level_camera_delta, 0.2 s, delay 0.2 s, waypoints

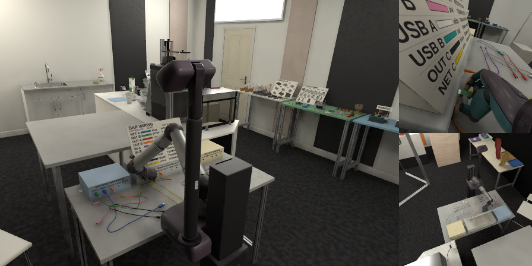R -292 863 1450, -14 90 42, 85 -11 52, 4, tips 17 33 107, 18 58 111, 6 45 63, -10 43 56, -22 42 51. Base. Camera 901, 1 34 94, 100 -4 0

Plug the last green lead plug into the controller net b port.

R492498508501505500496t504523484i506473478m500500499r499500499l500500501 B500500500
